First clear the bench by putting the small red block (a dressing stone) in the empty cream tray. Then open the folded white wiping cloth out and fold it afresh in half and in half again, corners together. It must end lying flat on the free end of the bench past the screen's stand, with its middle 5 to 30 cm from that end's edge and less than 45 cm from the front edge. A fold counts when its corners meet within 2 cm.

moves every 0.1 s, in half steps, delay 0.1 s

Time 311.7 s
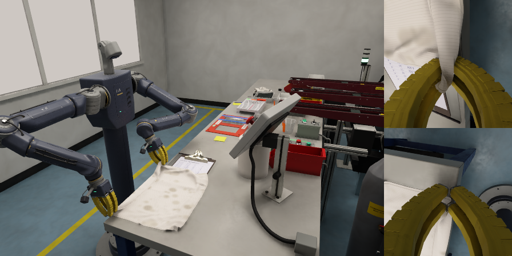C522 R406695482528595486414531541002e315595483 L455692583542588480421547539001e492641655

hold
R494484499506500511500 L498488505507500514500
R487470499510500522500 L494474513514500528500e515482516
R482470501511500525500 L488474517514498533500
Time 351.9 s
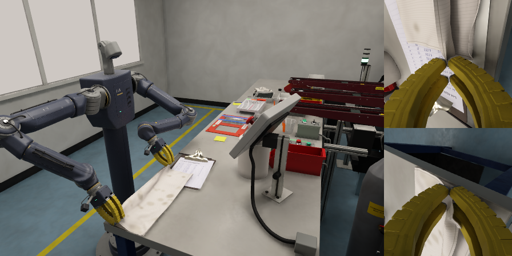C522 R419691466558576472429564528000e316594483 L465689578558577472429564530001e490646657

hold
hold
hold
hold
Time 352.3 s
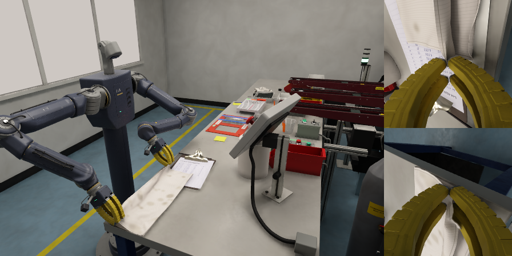C522 R419691466558576472429564528000e316594483 L465689578558577472429564530001e490646657

hold
hold
hold
hold
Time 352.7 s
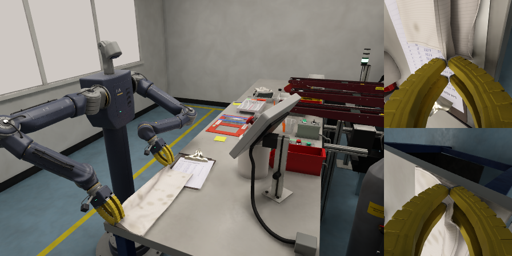C522 R420691467558576473429564528000e316594483 L465689578558577472429564530001e490646657

hold
hold
hold
hold
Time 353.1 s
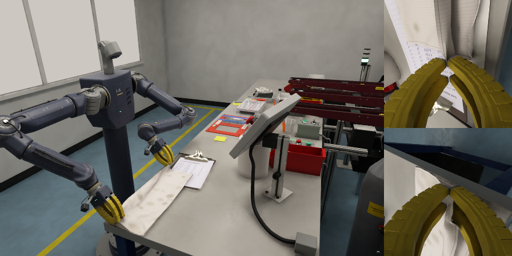C522 R420691467558576472429564528000e316594483 L465689578558577472429564530001e490646657

hold
hold
hold
hold
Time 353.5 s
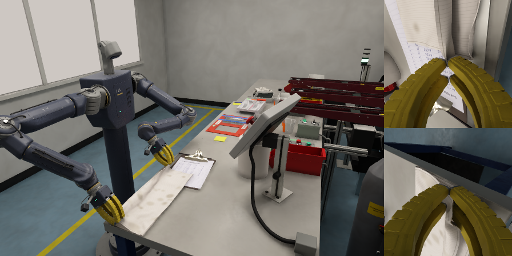C522 R420691467558576472429564528000e316594483 L465689578558577472429564530001e490646657

hold
hold
hold
hold
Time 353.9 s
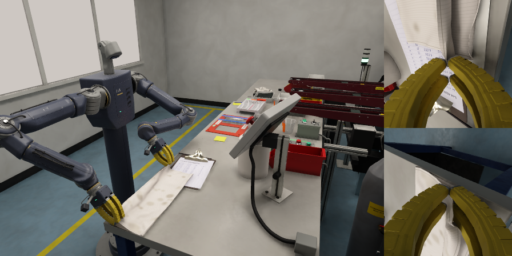C522 R419691467558576472429564528000e316594483 L465689578558577472429564530001e490646657

hold
hold
hold
hold
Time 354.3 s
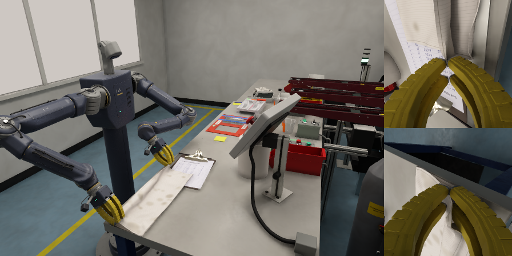C522 R419691467558576472429564528000e316594483 L465689578558577472429564530001e490646657

hold
hold
hold
hold
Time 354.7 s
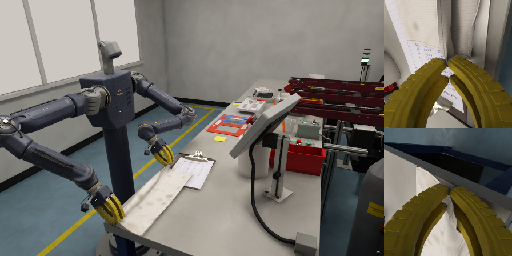C522 R419691467558576472429564528000e316594483 L465689578558577472429564530001e490646657

hold
hold
hold
hold
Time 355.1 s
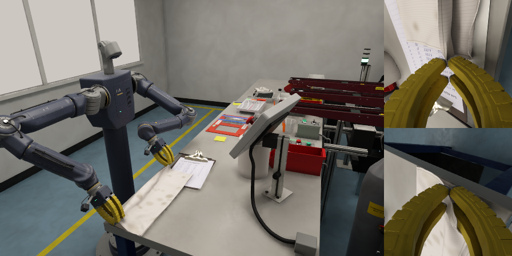C522 R420691467558576472429564528000e316594483 L465689578558577472429564530001e490646657

hold
R496504498504502511500 L496506500505500509500
R494508499510502522500 L489512500511500520500
R493512501513502525500 L490514498513500525500
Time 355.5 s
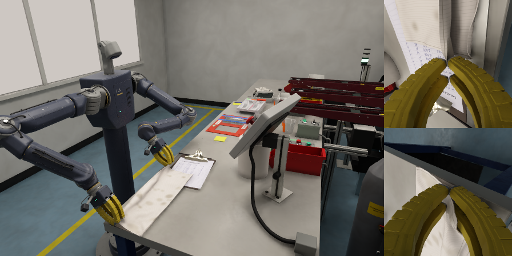C522 R419691466556578473427562529000e317594483 L465690578556578473428562531001e490646657

R491512500513502525500 L488512497512500527500
R491510500513502525500 L487512499512500527500
R493508501513500524532 L489512500511500525528
R495506502509500515500 L494508499507500514500
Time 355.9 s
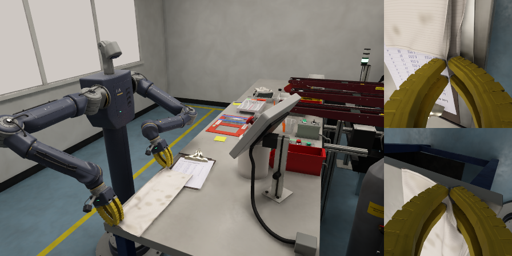C522 R417694467540589480418545535000e322593481 L462693578540590481418544536001e491646657

hold
hold
hold
hold
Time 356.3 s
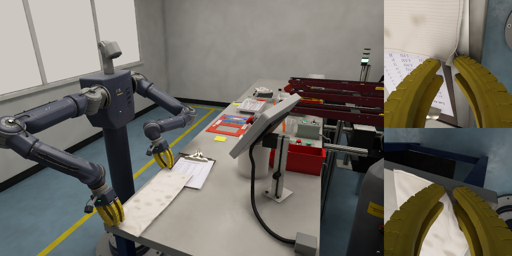C522 R417694467534593483415538537017e323594480 L461694578534593484415538537025e491646658

R500500500
hold
hold
hold
R489492504 L492498503
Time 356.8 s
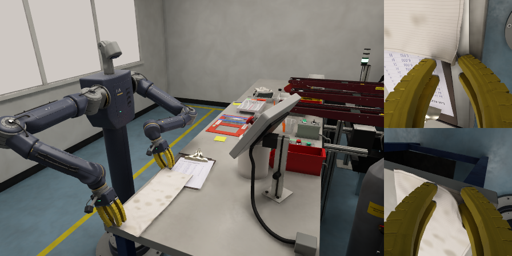C522 R417694467534593483415538537034e323594480 L461694578534593484415538537031e491646658

R480484511 L486496507
R471484515 L481494509
R467490516e467490514 L481496509e498498495
R462494516 L478496510e498500495
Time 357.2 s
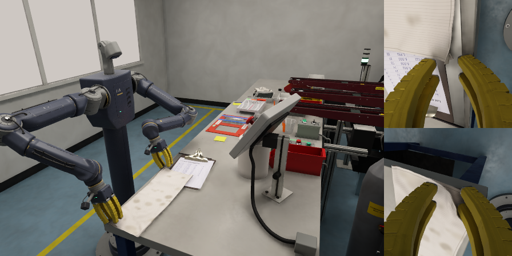C522 R412692469534593483415538537034e320592482 L458693579534593484415538537031e491645657

R460496519 L475498513
R460496519 L475496513
R466492517502498501500 L476492513501498503500
R474480514503492508500 L481482513500490509500
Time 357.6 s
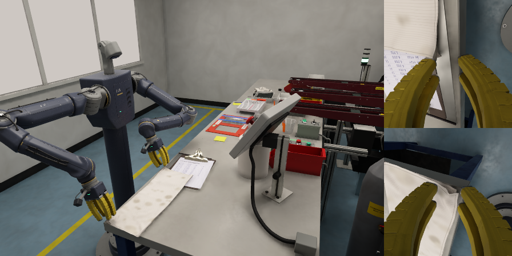C522 R404691473534593483415538537034e312589485 L453692582534593484415538537031e491644655

R483470512501486516500 L487472514501480516500
R489462510502482519500 L492464514502474519500
R491458509504480520500 L494460513502472521500e519460502
R494456508503480521500 L494458513502472521500e518464508
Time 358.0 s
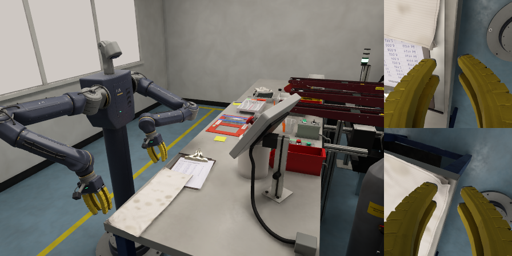C522 R400684475526596488408528528034e310585487 L450686585526596489407528523031e494636654

R497458507504482520500 L496460514502474521500
R498474505503488512500 L497476507502484514500
hold
L500500500
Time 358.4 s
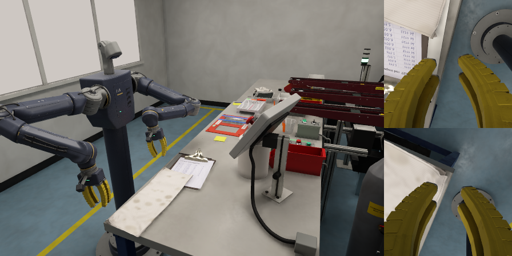C522 R399676477516598492403517518034e311583486 L449679587516598493402516509031e497629656

hold
R507498503500498500500 L500500500500498500500
R541494512499490502500 L502502496499486502500
R579492525498480504500 L503504493498472504500
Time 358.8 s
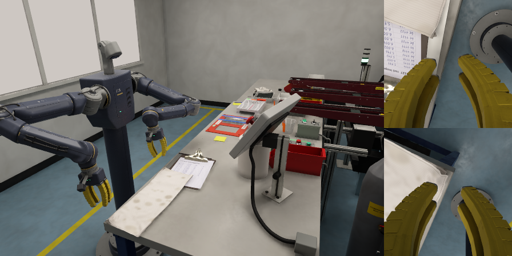C522 R400676477516598492403517516034e311583486 L449679587516599493402516507031e497629656

R598490531499476506500 L507506490498464504500e499492493
R600488532499474506500 L504504491499464506500e499494493
R600488532498474505500 L502504490499464506500e499494493
R600490532498474504500 L504504491499464506500
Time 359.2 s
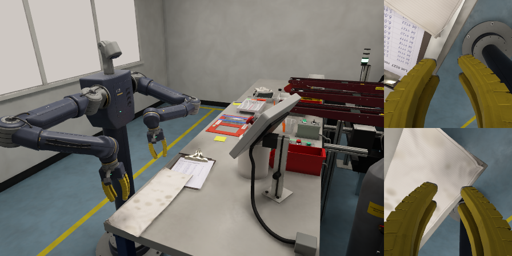C522 R421674484513599494401513498034e328593479 L450680585513599496403512481031e497627654

R599490534498474504500 L502506490498464505500
R597490533498476504500 L504504491498464505500
R595492539498474505500 L504504491499464506500e500496496
R590494543498474505500e605530495 L504504491499464506500e499500497
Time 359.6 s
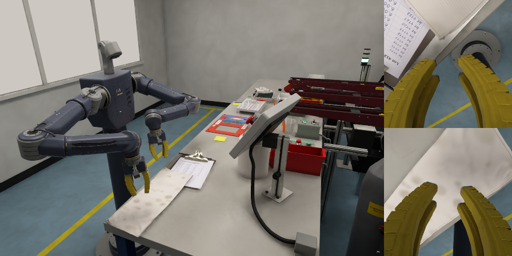C522 R442672491511599496403510479034e349604474 L451681583510599498411508456031e497625653

R586498548498472504500 L502504490498464505500e499498497
R582500552500472504500 L504504491498464505500e501496498
R577504559500472504500 L504504491498464505500e501498498
R575504563498470504500 L504504491499464506503e501498498
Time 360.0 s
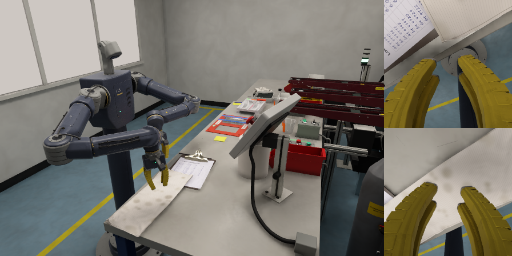C522 R460671502508600497409506459034e372610474 L452682581506600500426504433031e497625652

R570508569498470504500 L504504491500466504500e501498498
R565512574501470503500 L502504490498466505500
R561514578501468503500 L504506491498464505500
R557516583501468503500 L504506491499466506500
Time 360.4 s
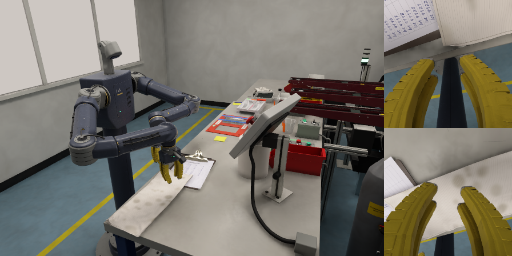C522 R475673517505600498420503440034e393614478 L453683579502600500446501416036e497624652

R556518585500468504500 L502502495499480502497
R555518587500468504500 L501500498
R554518588501468503500 L500500500500498500500
R555520587501468503500
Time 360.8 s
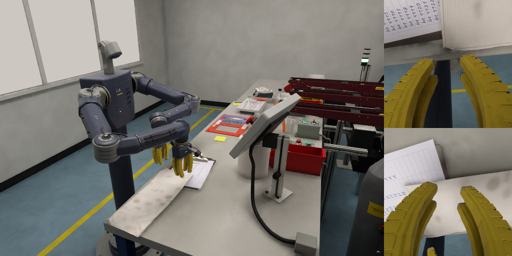C522 R487677536502600499437501422034e412616486 L453683578501600500457500410036e497623652

R555518587501468503500
R551516580501470503500
R531510552500480500500
hold
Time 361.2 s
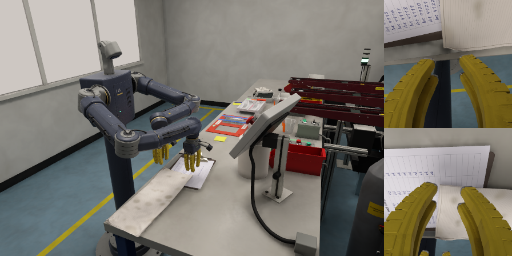C522 R498681553499600500456500410034e430618498 L453684578500600500458500409035e497623651

hold
hold
R496526500500504500497
R491548500500506500496
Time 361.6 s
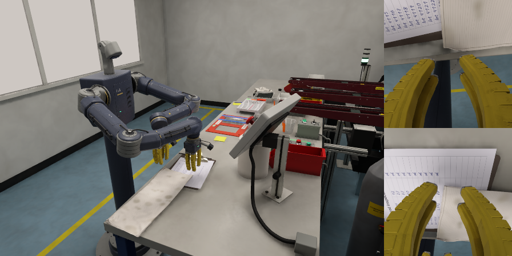C522 R498681554500600500457500410034e431618499 L453684578500600500457500410035e497623651

R491560500500506500500
R494554499500506500500
R494544499
R496532500500502500500
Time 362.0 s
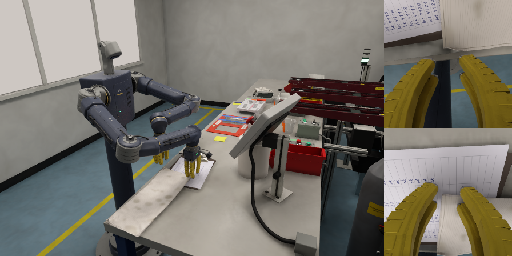C522 R497693554500600500453500412032e430625500 L453684578500600500457500410035e497623652

R499516502
R500506500
L500500500
hold
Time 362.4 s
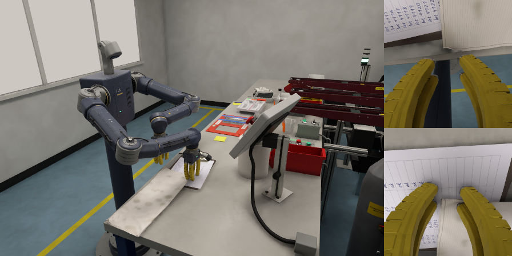C522 R496696554500600500452499412032e429627501 L453684578500600500457500410035e497623651

hold
R500506500500500500490
R500506500500500500490
R500506500500500500490
hold
R500506500501500498490
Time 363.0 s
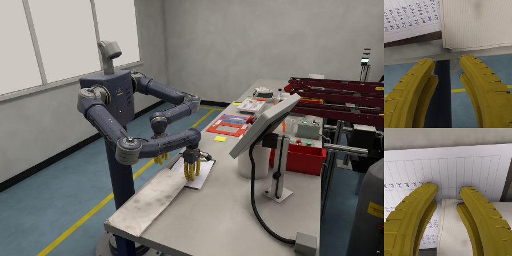C522 R496696554499600500452499412031e430627501 L453684578500600500457500410035e497623651

R499504502501500498490
R500504500500500500490
R500504500500500500490
R499504502500500500490
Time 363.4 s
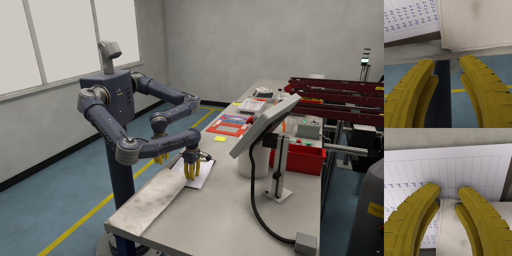C522 R496696554500600500452500412024e429627501 L453684578500600500457500410035e497623651

R499502502500500500491
R500502500500500500492
R500502500501500498494
R500502500501500498495
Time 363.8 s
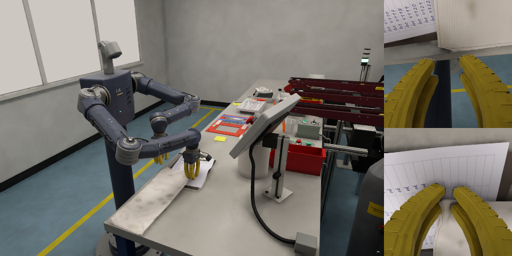C522 R496696554499600500452499412010e429627501 L453684578500600500457500410035e497623651

R500502500500500500500
hold
hold
hold
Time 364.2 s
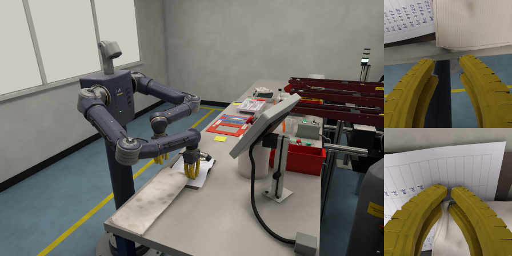C522 R496696554500600500452500412003e429628501 L453684578500600500457500410035e497623651

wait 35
R507496499 L511502496
R517490497 L521504492
R525492494 L526504492e499514506
R529496489 L524504491e499514506
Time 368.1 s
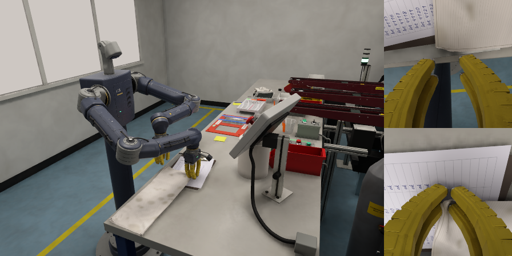C522 R498696554500600500452500412003e430627501 L455684577500600500457500410035e497623652

R532500488 L525506489
R531500490 L522504490
R520500494 L513502495
hold
